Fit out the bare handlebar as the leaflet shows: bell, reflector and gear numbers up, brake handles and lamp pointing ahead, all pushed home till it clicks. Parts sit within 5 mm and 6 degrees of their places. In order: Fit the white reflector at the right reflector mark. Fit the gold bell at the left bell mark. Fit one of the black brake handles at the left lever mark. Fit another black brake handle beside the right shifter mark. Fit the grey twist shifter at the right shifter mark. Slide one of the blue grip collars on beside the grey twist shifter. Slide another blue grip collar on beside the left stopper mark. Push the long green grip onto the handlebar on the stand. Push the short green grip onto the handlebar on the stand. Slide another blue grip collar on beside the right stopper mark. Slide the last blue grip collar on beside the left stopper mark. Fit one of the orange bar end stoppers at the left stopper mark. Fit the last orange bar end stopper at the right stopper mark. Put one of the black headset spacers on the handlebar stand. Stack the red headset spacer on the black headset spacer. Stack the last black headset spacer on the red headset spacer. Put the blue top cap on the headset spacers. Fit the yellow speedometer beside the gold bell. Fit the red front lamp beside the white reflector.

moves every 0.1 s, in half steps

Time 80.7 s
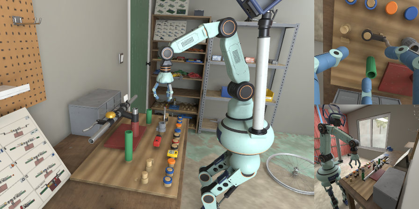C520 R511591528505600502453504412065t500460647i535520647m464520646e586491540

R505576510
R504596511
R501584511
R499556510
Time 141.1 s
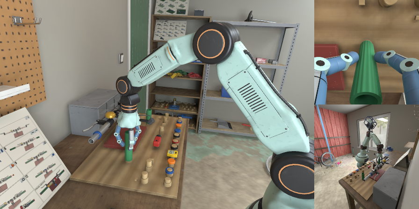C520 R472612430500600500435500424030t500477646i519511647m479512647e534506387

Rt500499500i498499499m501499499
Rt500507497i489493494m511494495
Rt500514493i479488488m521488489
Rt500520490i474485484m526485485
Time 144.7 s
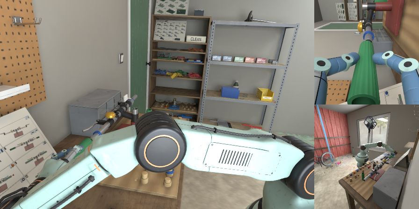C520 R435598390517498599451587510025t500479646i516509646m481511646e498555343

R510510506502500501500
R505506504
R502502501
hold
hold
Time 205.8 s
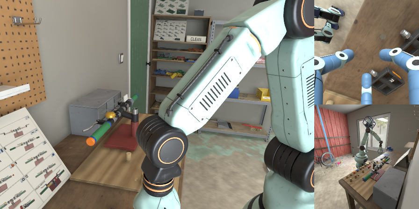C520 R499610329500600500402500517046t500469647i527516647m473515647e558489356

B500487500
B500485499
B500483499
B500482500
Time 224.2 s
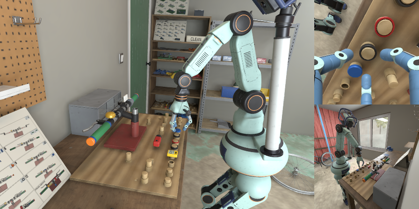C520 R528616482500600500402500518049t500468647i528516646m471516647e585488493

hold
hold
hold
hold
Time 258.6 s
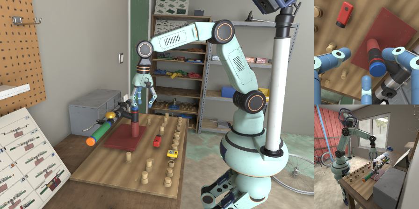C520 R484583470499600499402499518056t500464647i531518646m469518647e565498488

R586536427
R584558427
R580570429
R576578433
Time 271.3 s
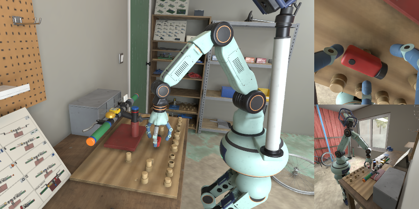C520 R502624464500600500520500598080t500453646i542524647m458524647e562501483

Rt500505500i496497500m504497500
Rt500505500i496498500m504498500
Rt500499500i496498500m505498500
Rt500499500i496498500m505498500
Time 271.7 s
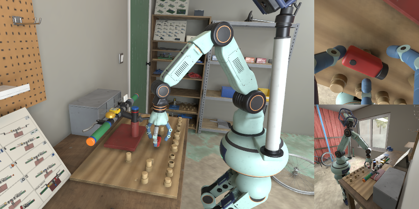C520 R502624464500600500520500598070t500456647i537521647m463521647e562501483

Ri496498500m505497500
Ri496498500m504497500
Ri496498500m505497500
Ri496497500m505497500
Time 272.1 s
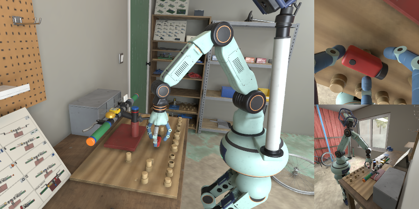C520 R502624464500600500520500598064t500455646i533519647m468518647e562501483

Ri496497500m505497500
Ri496497500m505497500
Ri495498500m505497500
Ri495498500m505497500
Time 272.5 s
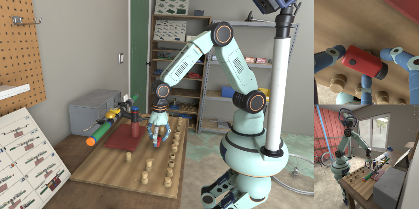C520 R502624464500600500520500598055t500455647i528516647m474515647e562501483

Ri495498500m505497500
Ri496497500m505497500
Ri496497500m502499500
Ri496497500m500500499
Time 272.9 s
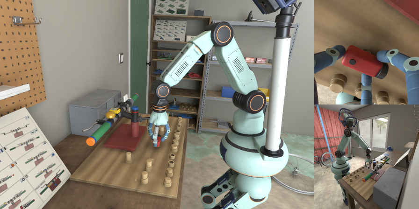C520 R502624464500600500520500598049t500455647i523514647m478513647e562501483

Ri495498500
Rt500502500i498499499m504498499
Rt500506499i493496497m509495497
Rt500510499i490494495m514492495
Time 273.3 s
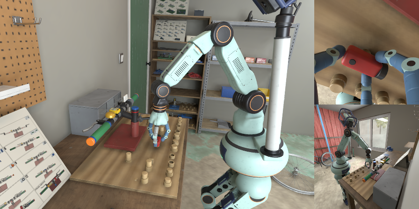C520 R502624464500600500520500598047t500455647i521512647m478513647e562501483

Rt500511498i488493494m514492494
hold
R500494500
R502482501500498500500i488495495
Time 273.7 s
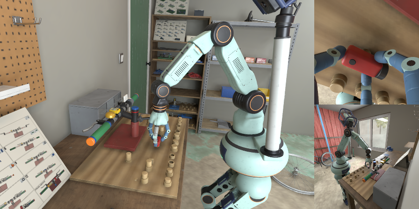C520 R502624464500600500520500598044t500457646i521511646m480511646e562500483

R500462506500490500500
R497440510500480500500
R493418518500464500500
R487400528500450500500
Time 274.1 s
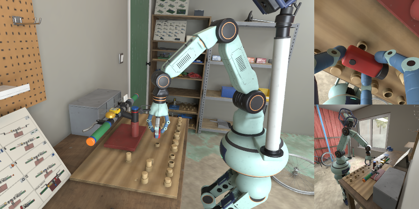C520 R501611466500600500503500600044t500457646i521511646m479511646e569496486

R476396537501442498500
R465400541501438498500
R450408547500436500500
R437420549500436500500
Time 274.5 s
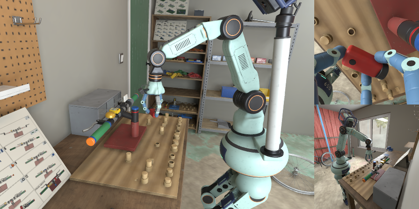C520 R494589475500600499458501591044t500457646i521511646m479511646e573493490

R425434554503436500500
R414448558503438500500
R405464559503438500500
R401478557502436501500
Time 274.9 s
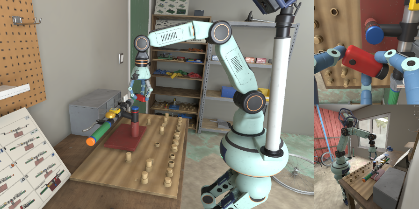C520 R476576487500600500421500562044t500457646i521511646m479511646e562500492

R399494553502438501500
R405504550502442501500
R429510537502456501500
R454510524502472501500m514494494
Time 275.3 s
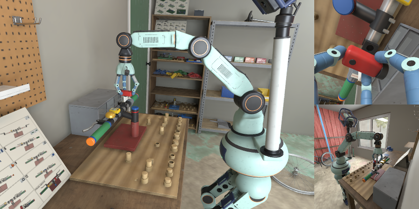C520 R456576498500600499403500524044t500457646i521511646m479511646e544517496

R478506510502486501500
R492504503
hold
hold
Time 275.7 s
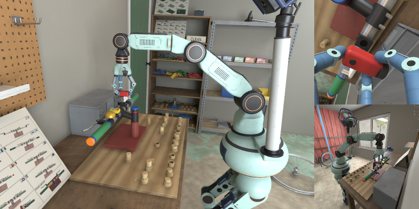C520 R454577499500600500402500518044t500457646i521511646m480512646e540521496

R501506498
R504514495
R506524492498500499500
R508532491
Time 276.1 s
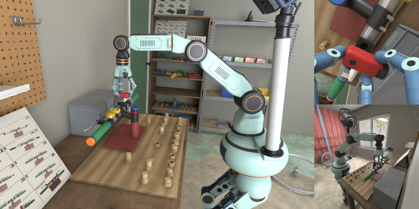C520 R454580498500600500402500518044t500457646i521511646m480512646e541520496

R506528492
R504518495
R501508498498500499500
hold
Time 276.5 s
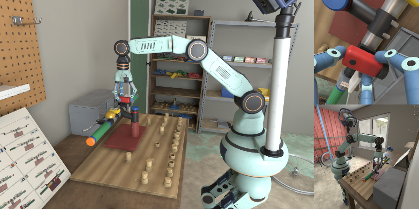C520 R455584497501600499402501518044t500457646i521511646m480512646e542519496

R500500500
hold
hold
hold
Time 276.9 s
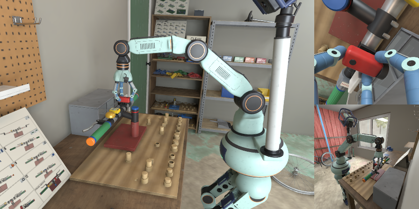C520 R455584497501600499402501518044t500457646i521511646m480512646e542519496

R500504500i488496496m513493494
R500506500
R500508500
R500508500
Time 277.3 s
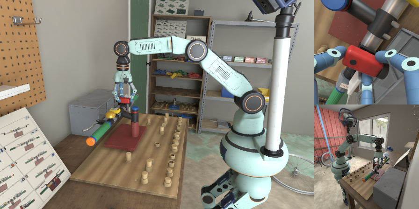C520 R455586497501600499402501518044t500457646i521512647m480512646e542520496

R500508500
R500506500
R500504500
hold
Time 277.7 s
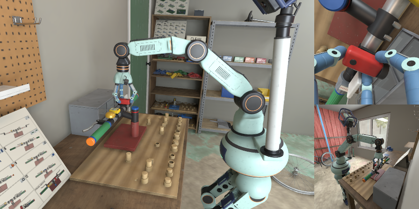C520 R455587497501600499402501518044t500457646i521512647m480512646e542520496

hold
hold
R500504500t500512498i484493493m517490492
R500508500502502501500t500521495i475487486m526485484
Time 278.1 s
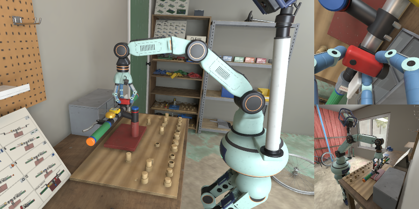C520 R455587497501600499402501518044t500457646i521512646m480512646e542519496

R500514500500504500500t500527492i469484480m532482478
R500518500500504500500t500527491m532482478
R499522502500504500500i469485480
R497522500
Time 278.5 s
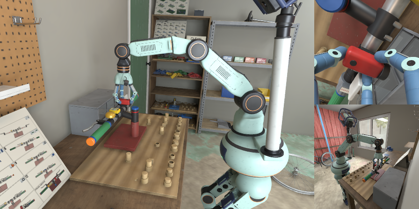C520 R456588497500600499402500520042t500459646i521511646m481512645e542519496

R497522500i469483479m530481479
hold
hold
R497518500t500513497i483492492m516490492
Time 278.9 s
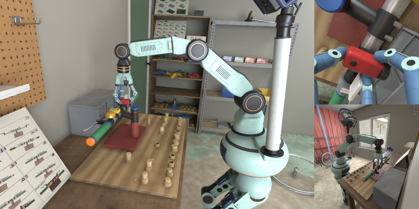C520 R456588497500600499402500521041t500459645i521509645m482512645e542519496

R497516500t500500501i499501500m500500501
R498510499t500498500i501502500m498501500
R498504499t500496500i503503500m497502500
R500494500t500490500i514510500m486508500
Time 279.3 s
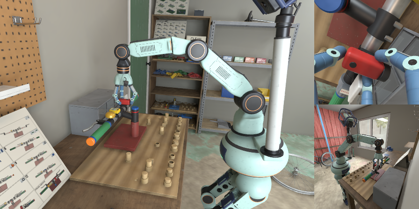C520 R456589497501600499402501521045t500457646i523510646m480513646e542519496

R500492500t500479500i527519500m471516500
Rt500485501i522515501m468517499
R500498500t500496500i512508500m481509499
Rt500506500m496501500
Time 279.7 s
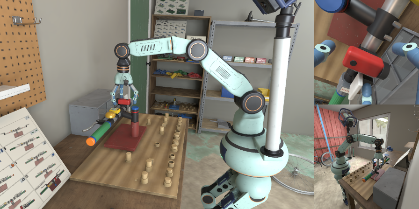C520 R456588497500600499402501521098t500439646i546526647m450529646e542519496

R500498500t500508500m504498501
R500492500m504498501
R503482500
R511464499
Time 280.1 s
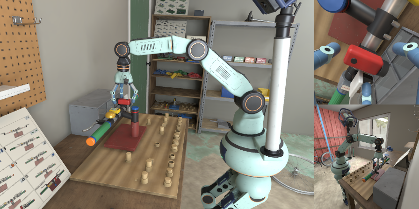C520 R456586497500600499402501521090t500447646i546526646m453527646e543518496

R522446495
R545440491
R567442489
R584452485
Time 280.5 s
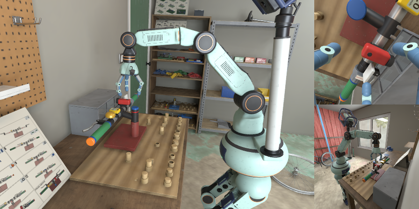C520 R465573495500600499402500521090t500447646i546526646m454527646e552508495

R590464484
R592472484
R585478486
R564482489
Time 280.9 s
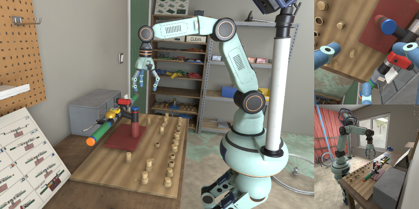C520 R484567492499600499402500521090t500447646i546526646m454527646e571494494

R541488493
R520496496
hold
hold
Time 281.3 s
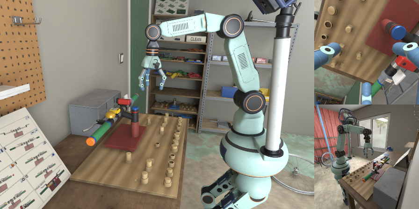C520 R490565491500600499402500521090t500447646i546526646m454527646e577492494

hold
hold
hold
hold
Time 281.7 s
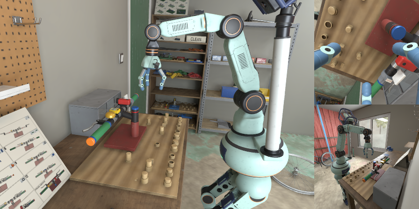C520 R490565491500600499402501521090t500447646i546526646m454527646e576492494

hold
hold
hold
hold
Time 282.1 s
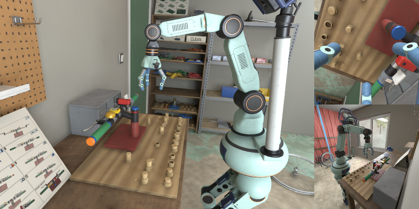C520 R490565491500600499402501521090t500447646i546526646m454527646e576492494

done
